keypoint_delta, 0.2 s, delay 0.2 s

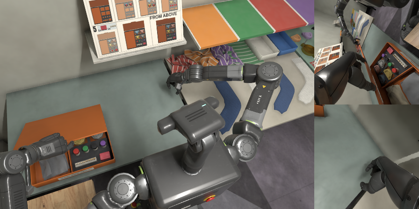R 159 1003 696, 3 100 -9, -71 9 70, 25, tips 14 19 124, 15 74 125, 6 44 74, -10 40 66, -21 39 59. L -316 842 302, -17 86 49, -94 0 -34, 54, tips 14 2 125, 16 -89 126, 6 -45 63, -10 -43 56, -22 -42 51. Base. Camera 1901, 6 86 51, 100 -7 0

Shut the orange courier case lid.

R500500500500500500500500500t500500500i500500500m500500500r500500500l501501499 L504528483516504500488504490t498491501i500514500m500500500r500500500l501501501 B500500500
